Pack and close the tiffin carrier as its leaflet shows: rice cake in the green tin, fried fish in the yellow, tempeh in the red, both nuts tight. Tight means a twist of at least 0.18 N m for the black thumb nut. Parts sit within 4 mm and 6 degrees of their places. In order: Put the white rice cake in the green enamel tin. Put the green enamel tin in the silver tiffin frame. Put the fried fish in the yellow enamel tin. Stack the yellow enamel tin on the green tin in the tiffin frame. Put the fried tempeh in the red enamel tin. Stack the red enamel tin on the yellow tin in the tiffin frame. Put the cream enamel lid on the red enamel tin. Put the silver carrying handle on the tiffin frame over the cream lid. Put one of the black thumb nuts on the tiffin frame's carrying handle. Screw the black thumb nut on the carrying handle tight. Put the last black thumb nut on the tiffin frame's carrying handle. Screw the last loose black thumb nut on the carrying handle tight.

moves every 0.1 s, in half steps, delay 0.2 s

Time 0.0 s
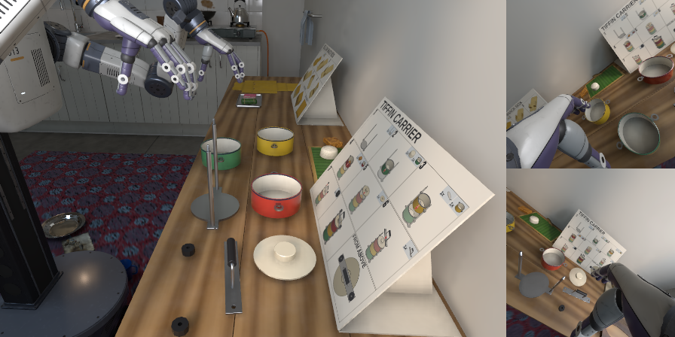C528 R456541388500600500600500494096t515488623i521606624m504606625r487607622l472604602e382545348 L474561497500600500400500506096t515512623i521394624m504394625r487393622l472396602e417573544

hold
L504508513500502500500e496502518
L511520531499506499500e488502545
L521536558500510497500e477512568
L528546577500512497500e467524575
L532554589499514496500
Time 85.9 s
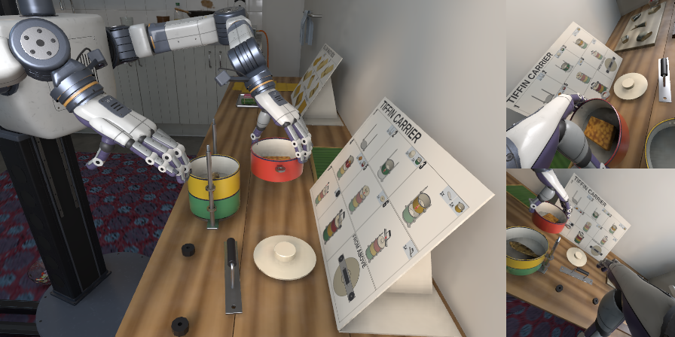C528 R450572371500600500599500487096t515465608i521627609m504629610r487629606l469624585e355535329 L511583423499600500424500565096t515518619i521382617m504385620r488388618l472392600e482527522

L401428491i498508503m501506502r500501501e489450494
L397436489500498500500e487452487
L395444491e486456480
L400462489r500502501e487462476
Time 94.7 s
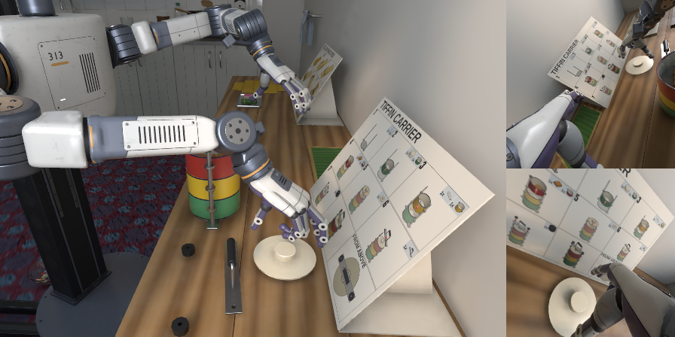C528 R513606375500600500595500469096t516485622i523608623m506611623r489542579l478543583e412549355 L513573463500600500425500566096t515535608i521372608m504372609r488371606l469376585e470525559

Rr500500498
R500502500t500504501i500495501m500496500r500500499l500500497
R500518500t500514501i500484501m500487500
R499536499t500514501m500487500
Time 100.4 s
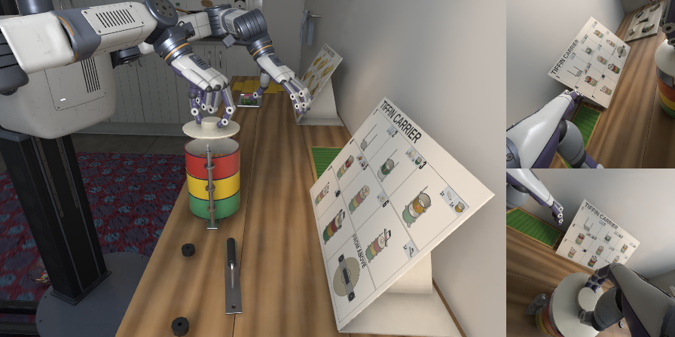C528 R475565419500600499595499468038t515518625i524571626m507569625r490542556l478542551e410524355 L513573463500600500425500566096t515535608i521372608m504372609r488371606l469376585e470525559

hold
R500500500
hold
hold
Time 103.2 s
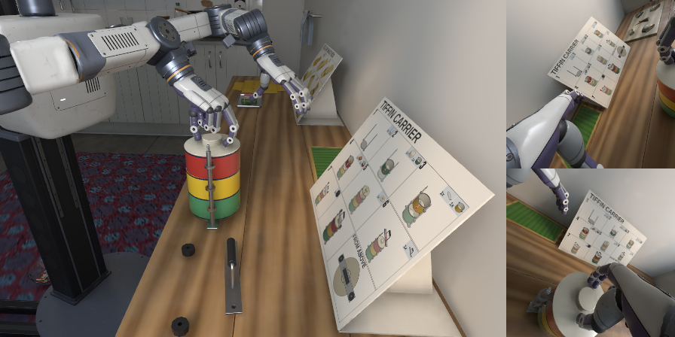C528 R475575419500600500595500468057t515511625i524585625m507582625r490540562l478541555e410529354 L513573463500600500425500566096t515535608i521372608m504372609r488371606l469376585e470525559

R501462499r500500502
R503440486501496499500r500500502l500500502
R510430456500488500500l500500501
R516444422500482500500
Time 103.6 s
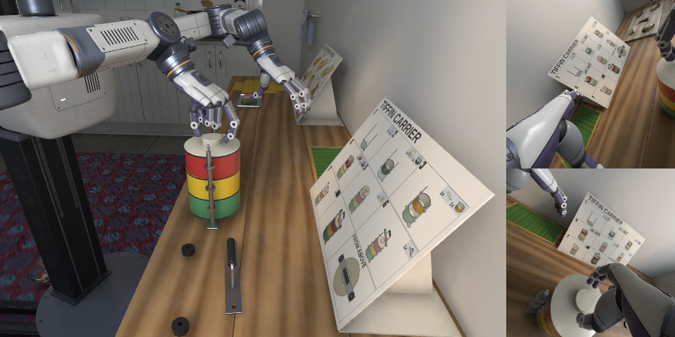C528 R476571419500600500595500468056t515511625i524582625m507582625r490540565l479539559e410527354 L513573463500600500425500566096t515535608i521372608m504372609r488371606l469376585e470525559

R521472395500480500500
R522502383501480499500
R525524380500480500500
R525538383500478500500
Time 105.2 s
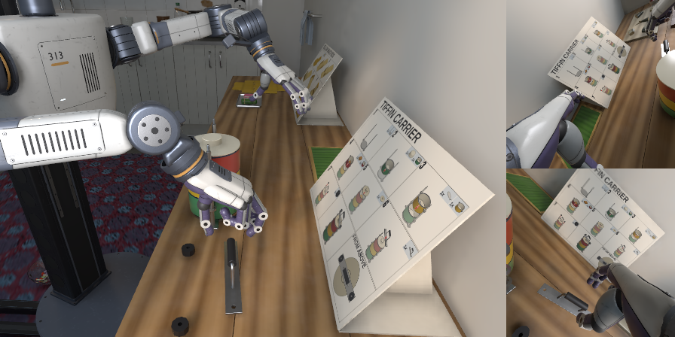C528 R487595364500600500600500508056t515511625i524582625m507582625r490540566l479539559e385546336 L513573463500600500425500566096t515535608i521372608m504372609r488371606l469376585e470525559

hold
R500494500e499488499 L500494500e500492500
R500482500e499476499 L500480500e500480500
R500464500e499460499 L500464500e500462500
R500450500e499452499 L500450500e500452500
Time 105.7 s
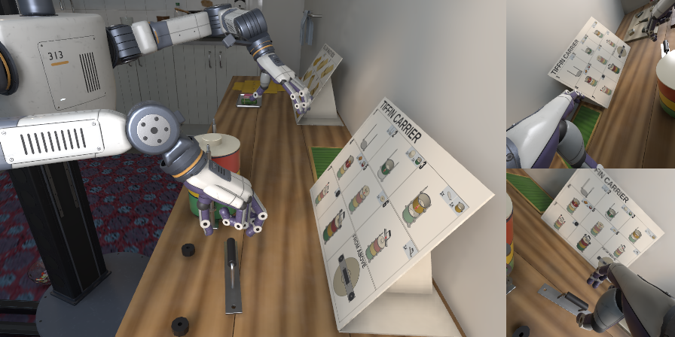C528 R487595364500600500600500508056t515511625i524582625m507582625r490540566l479539559e384546336 L513573463499600500425500566096t515535608i521372608m504372609r488371606l469376585e470525559

R500438500e499446499 L500438500e500446500
R500440500e499446499 L500440500e500446500
R500444500e499446499 L500444500e500446500
R500450500e499448499 L500450500e500448500
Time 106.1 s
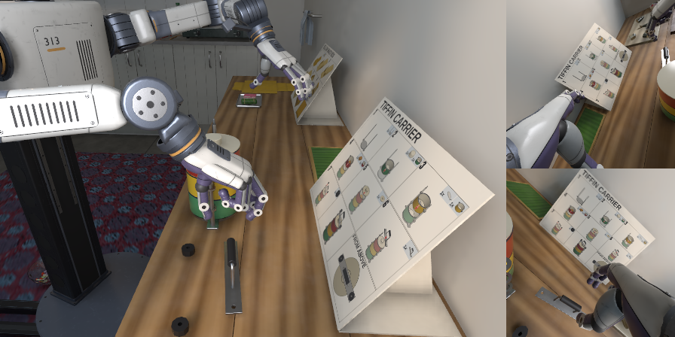C528 R487585364500600500600500508056t515511625i524582625m507582625r490540566l479539559e384537336 L513562463500600500425500566096t515535608i521372608m504372609r488371606l469376585e470517559

R500450500e499450499 L500450500e500450500
R500450500e499452499 L500452500e500452500
R500452500e499454499 L500452500e500454500
R500458500e500456500 L500456500e500456500
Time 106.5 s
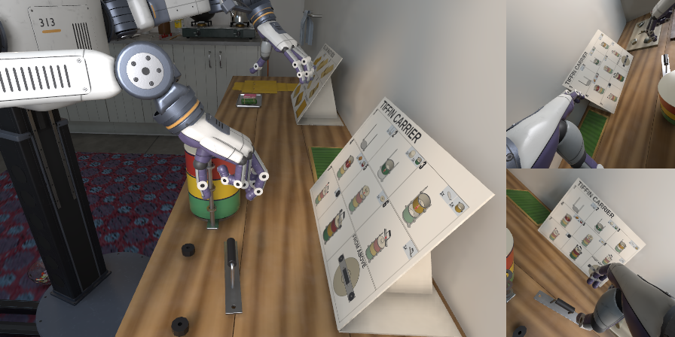C528 R487575364500600500600500508056t515511625i524582625m507582625r490540566l479539559e384527336 L513552463500600500425500566096t515535608i521372608m504372609r488371606l469376585e470507559

R500470500e500460500 L500468500e500460500
R500484500e500476500 Le501474501
hold
hold
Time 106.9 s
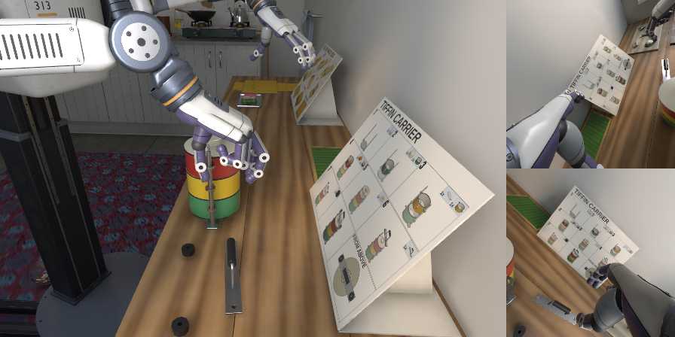C528 R487568364500600500600500508056t515511625i524582625m507582625r490540566l479539559e384519336 L513545463500600500425500566096t515535608i521372608m504372609r488371606l469376585e470499559

hold
L500498500
hold
R500510500
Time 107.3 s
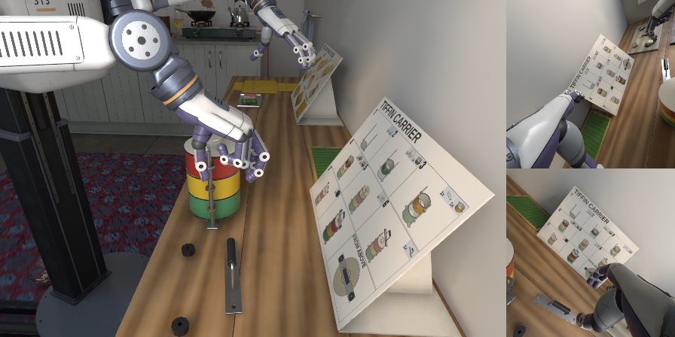C528 R487567364500600500600500508056t515511625i524582625m507582625r490540566l479539559e384518336 L513545463500600500425500566096t515535608i521372608m504372609r488371606l469376585e470497559

R500530500
R500558500
R499582501
R499596501
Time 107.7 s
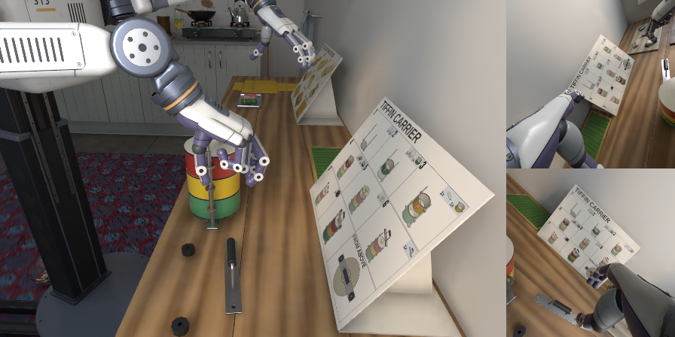C528 R487571364500600500600500508056t515511625i524582625m507582625r490540566l479539559e384519336 L513545463500600500425500566096t515535608i521372608m504372609r488371606l469376585e470497559

R499598499
R501590499
R500576500
R501550501
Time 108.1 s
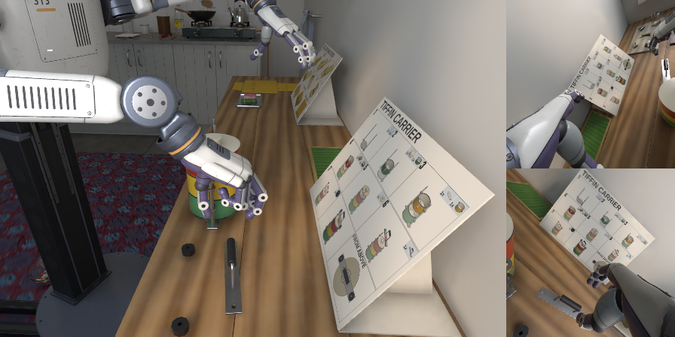C528 R487588364500600500600500508056t515511625i524582625m507582625r490540566l479539559e385526337 L513545463500600500425500566096t515535608i521372608m504372609r488371606l469376585e470497559

R501526501
R501510501
hold
R500500500501498499500
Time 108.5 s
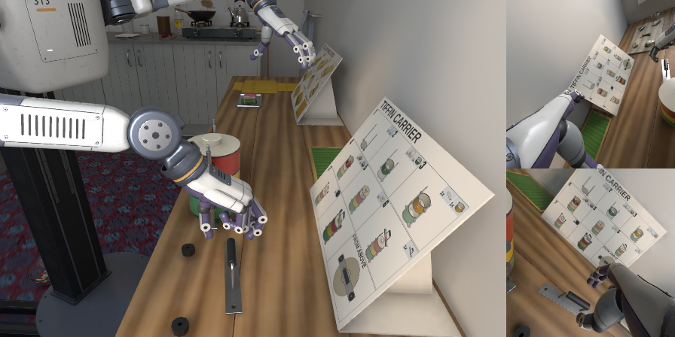C528 R487597365500600500600500508056t515511625i524582625m507582625r490540566l479539559e386531339 L513545463500600500425500566096t515535608i521372608m504372609r488371606l469376585e470497559

hold
hold
hold
R501520499t500505500i500494500m500494500
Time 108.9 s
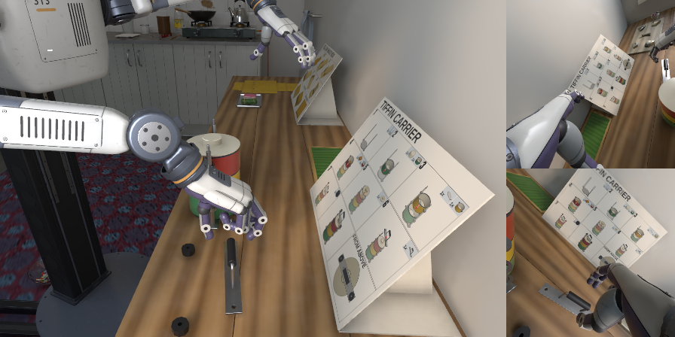C528 R487597365501600500600499509056t515511625i524582625m507582625r490540566l479539559e386531339 L513545463500600500425500566096t515535608i521372608m504372609r488371606l469376585e470497559

R503540500499502501500t500501500i500499501m500499500
R501554501t500508499i500496500m500496499r500501499l500500499
R501550501t500504500i500495500m500495500r500500501l501500500
R500534500t500504500m500496500r500500501l500500501
Rt500503500i500495500m500496500l500500501
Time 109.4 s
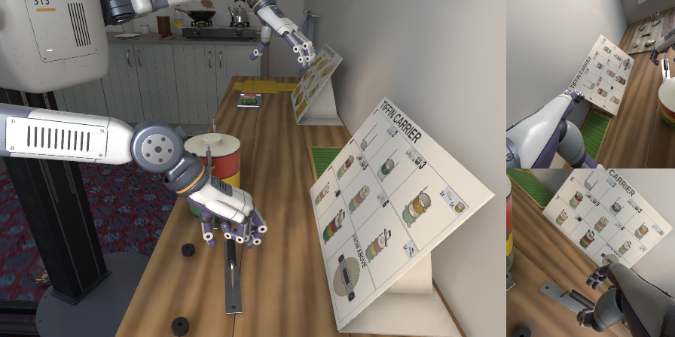C528 R488603365500600500600500508049t515515624i524579626m507579625r490540565l479539559e387533340 L513545463500600500425500566096t515535608i521372608m504372609r488371606l469376585e470497559

Rt500504500i500496500m500496500
Rt500501500i500499500m500499500
Rt500507499i500497500m500497500r500500499l500500499
Rt499504500i500495500m500496500r499500500
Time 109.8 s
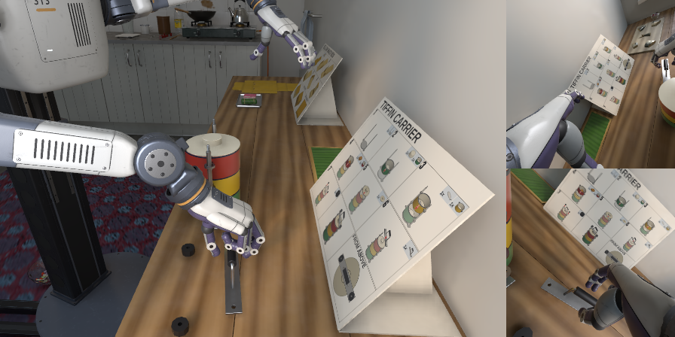C528 R488607365500600500600500508037t515520624i523572625m507573625r490540566l479539560e387535341 L513545463500600500425500566096t515535608i521372608m504372609r488371606l469376585e470497559

Rt499504500
Rt500503500i500495500m500496500l501500500
Rt500504500i500495500m500496500
Rt500504500i500495500m500496500r501500500
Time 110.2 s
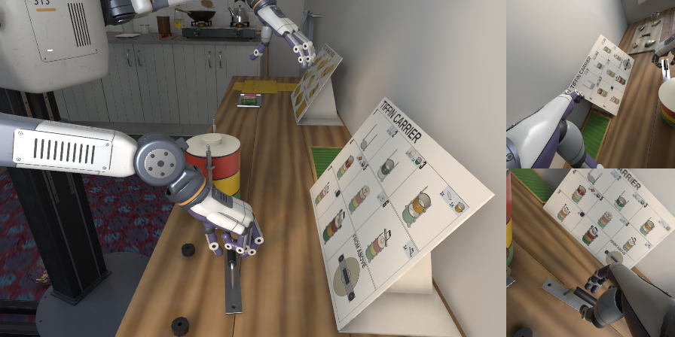C528 R488607365500600500600500508028t515525624i523567625m506569625r490540566l478539559e387535341 L513545463500600500425500566096t515535608i521372608m504372609r488371606l469376585e470497559

Rt500504500i500495500m500496500
Rt500504500i500495500m500496500
Rt500504500i500495500m500496500
Rt500504500i500499500m500496500
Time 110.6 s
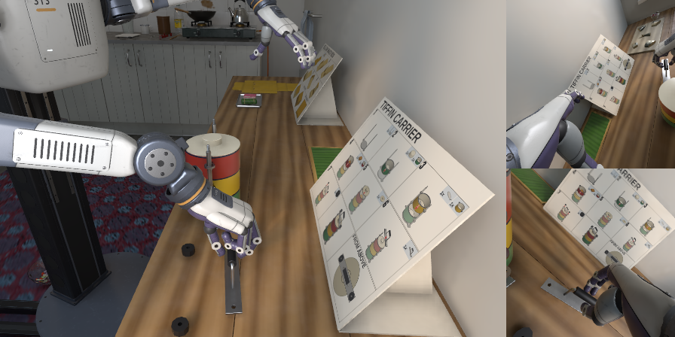C528 R488607365500600500600500508019t515529624i524562625m506564625r490540566l479539559e387535341 L513545463500600500425500566096t515535608i521372608m504372609r488371606l469376585e470497559

Rt500499500m500496500
Rt500501499i500497499m499500500
Rt500506498i499495499m500499499r500500499
Rt501511497i499494498m500497498r500500497l500500497
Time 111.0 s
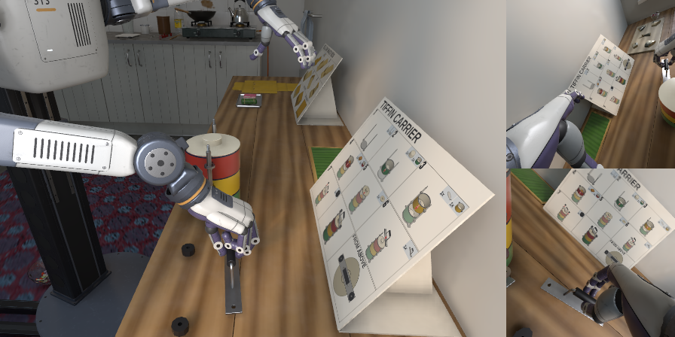C528 R488607365500600500600500508014t515532625i524560626m507560625r490540566l479539559e387535341 L513545463500600500425500566096t515535608i521372608m504372609r488371606l469376585e470497559

hold
Rt501509498r500500497l501500497
Rr500500497l501501497
hold
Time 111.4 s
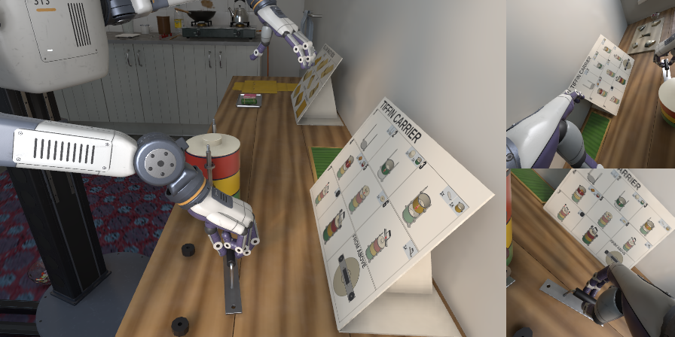C528 R488607365500600500600500508012t515532624i524559626m506560625r491540563l479539557e387535341 L513545463500600500425500566096t515535608i521372608m504372609r488371606l469376585e470497559

Rr500500497l500500498
Rl500500498
R500494500r499501497
R500470500
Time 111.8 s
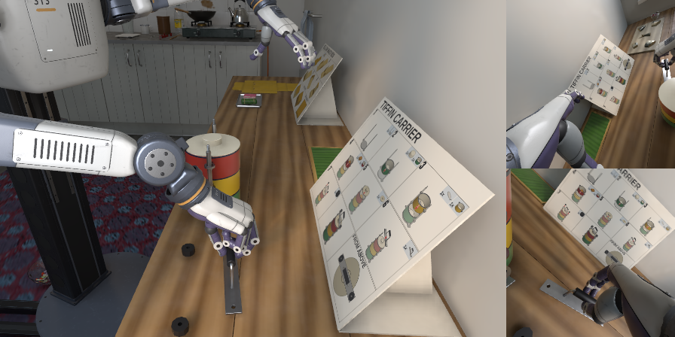C528 R488607365500600500600500508012t515532624i524559626m506560625r491540560l479540554e387535341 L513545463500600500425500566096t515535608i521372608m504372609r488371606l469376585e470497559

R500438500l500501499
R501404499
R503384500r500501499l500501499
R501372504
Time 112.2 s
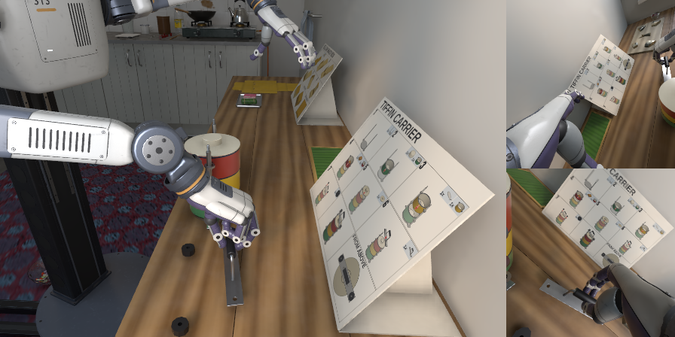C528 R488600365500600500600500508012t515532624i524559625m507560625r490541558l479540552e387533340 L513545463500600500425500566096t515535608i521372608m504372609r488371606l469376585e470497559

R498372516500502500500e497440489
R496376532r500501499l500501499e501442493
R495380547500502500500e510444499
R492392566500502500500
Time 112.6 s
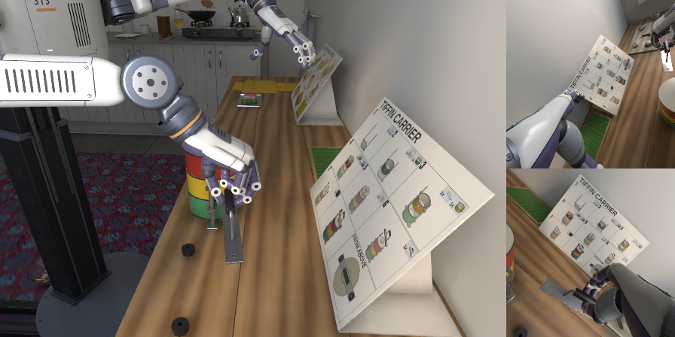C528 R488580366500600500600500508012t515532624i524559625m507560625r490541557l478541551e385523337 L513545463500600500425500566096t515535608i521372608m504372609r488371606l469376585e470497559

R490402581
R487418597500504500500
R487434606
R486454614
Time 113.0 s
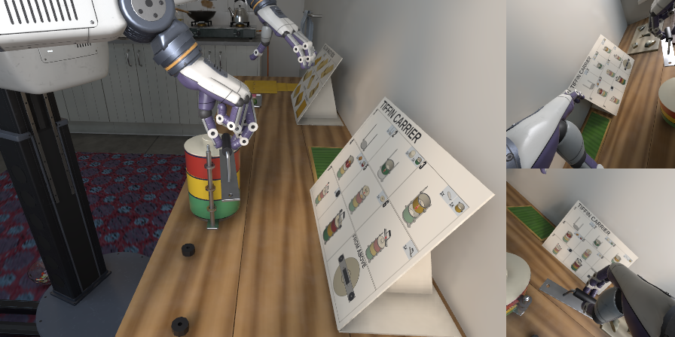C528 R486557379501600500600499506012t515532624i524559625m507560625r490542556l478542551e388514337 L513545463500600500425500566096t515535608i521372608m504372609r488371606l469376585e470498559

R486468620501502501500
R485486624
R485500622500502500500
R488518602500502500500
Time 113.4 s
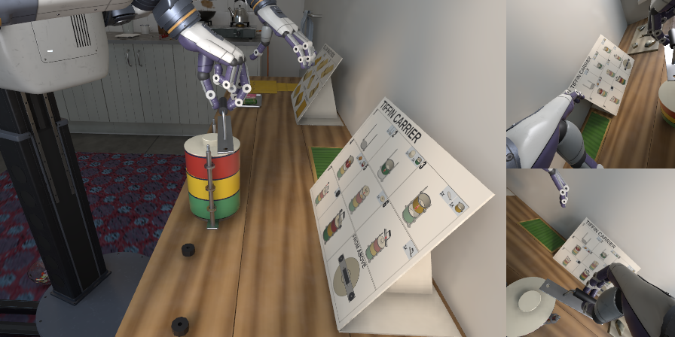C528 R483549401501600500600499504012t515532624i524559625m507560625r490542556l478542551e396509342 L513545463500600500425500566096t515535608i521372608m504372609r488371606l469376585e470498559

R492530578
R495528544
R498518518
hold
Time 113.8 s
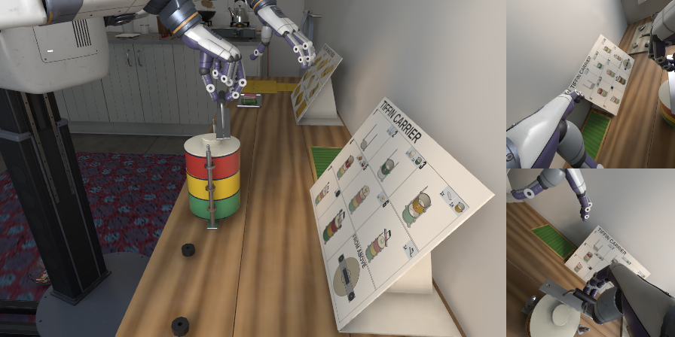C528 R482552419501600500600499503012t515532624i524559625m507560625r490542556l478542551e407508350 L513545463500600500425500566096t515535608i521372608m504372609r488371606l469376585e470498559

hold
hold
R489502500500504500500
R476502498
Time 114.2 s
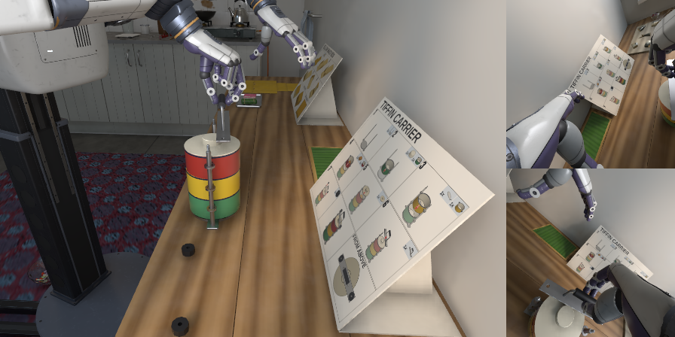C528 R481553420501600500600499503012t515532624i524559625m507560625r490542556l478542551e408509351 L513545463500600500425500566096t515535608i521372608m504372609r488371606l469376585e470498559

R467504498500506500500
R469504497500506500500
R477504500
R486504500
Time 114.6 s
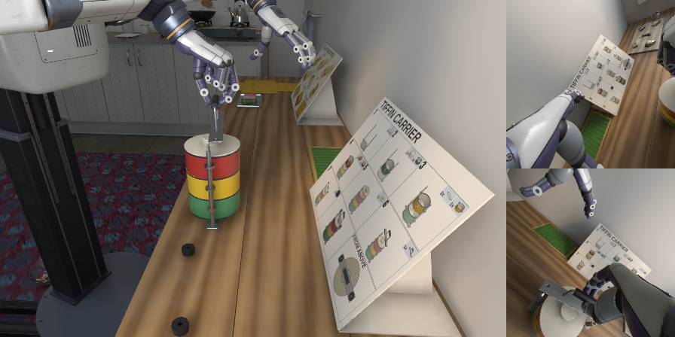C528 R477554420501600500600499500012t515532624i524559625m507560625r490542556l478542551e407509350 L513545463500600500425500566096t515535608i521372608m504372609r488371606l469376585e470498559

R494506500
hold
R500504500
R500504500
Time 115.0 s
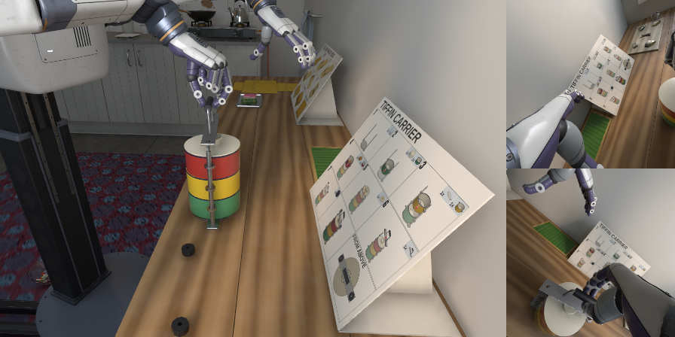C528 R475555420501600500600499499012t515532624i524559625m507560625r490542556l478542551e406510349 L513545463500600500425500566096t515535608i521372608m504372609r488371606l469376585e470498559

hold
hold
hold
hold
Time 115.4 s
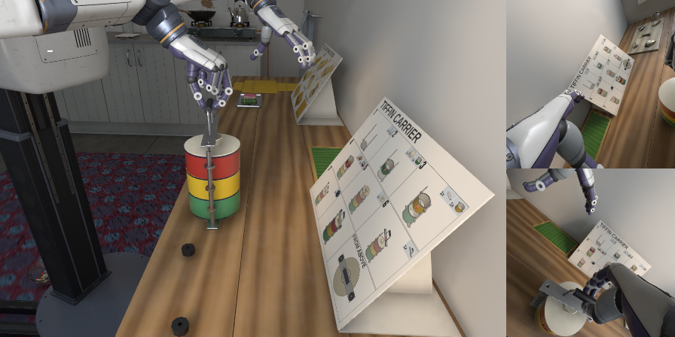C528 R475556420501600500600499499012t515532624i524559625m507560625r490542556l478542551e406510349 L513545463500600500425500566096t515535608i521372608m504372609r488371606l469376585e470498559

R499500501
R499500504
R499504504t502509498i499495499r500501500
R499508501
R497510500
R499512499
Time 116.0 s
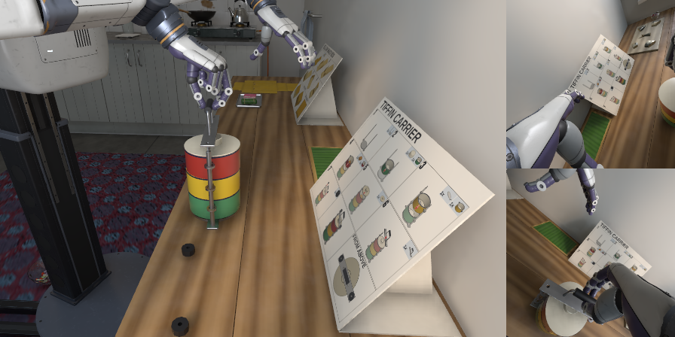C528 R475556420501600500600499499012t515532624i524559626m507560625r490542556l478542551e406510349 L513545463500600500425500566096t515535608i521372608m504372609r488371606l469376585e470498559

R500510500
R500510500
R500510500
R500510500
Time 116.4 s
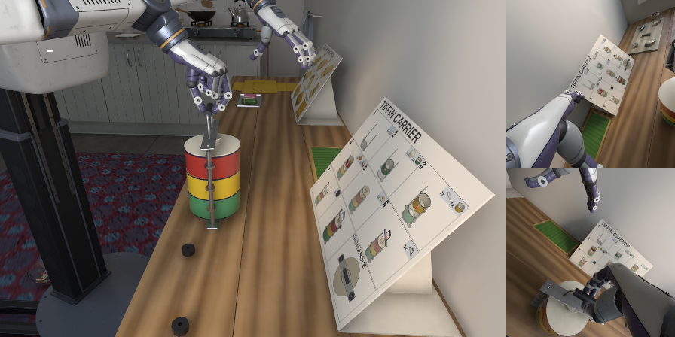C528 R474558420501600500600499499012t515532624i524559626m507560625r490543556l478542551e406512349 L513545463500600500425500566096t515535608i521372608m504372609r488371606l469376585e470498559

R500508500
hold
R500500500
hold
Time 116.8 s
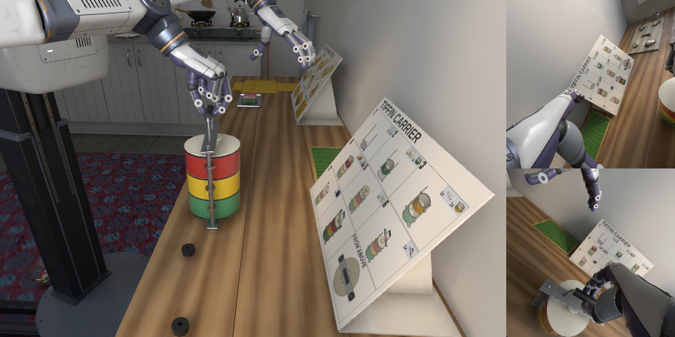C528 R474560420501600500600499499012t515532624i524559626m507560625r490543556l478542551e406512349 L513545463500600500425500566096t515535608i521372608m504372609r488371606l469376585e470498559

hold
hold
hold
hold
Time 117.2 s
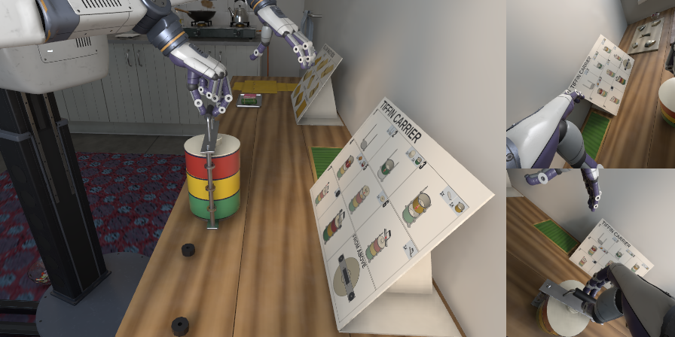C528 R474560420501600500600499499012t515532624i524559626m507560625r490543556l478542551e406512349 L513545463500600500425500566096t515535608i521372608m504372609r488371606l469376585e470498559

Rt501508498
Rt501503499i500498499m500499499
R499500501t500499500i500501500m500501500
Rt500497500i500503500m500503500
Rt500496500i500505500m500505500
Rt500488499i500514499m500512500r500498503l500499503
Rt500491500i500512500m500510501r500497504
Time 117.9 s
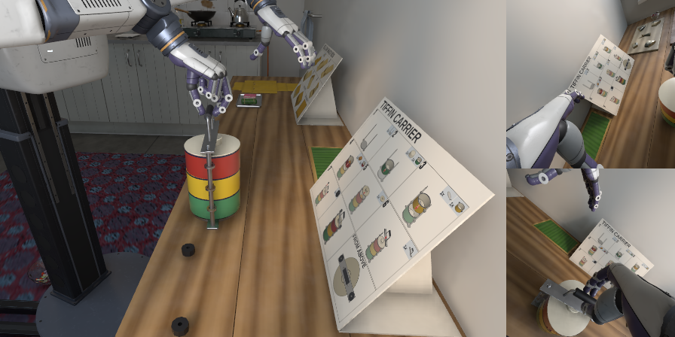C528 R474560420501600500600499499017t515530625i524561626m507562625r490543556l478542551e406512349 L513545463500600500425500566096t515535608i521372608m504372609r488371606l469376585e470498559

Ri500507500r500500505l501498506
Rr500499504l500499503
Rr500500502l501498503
Rr500500502l501499503
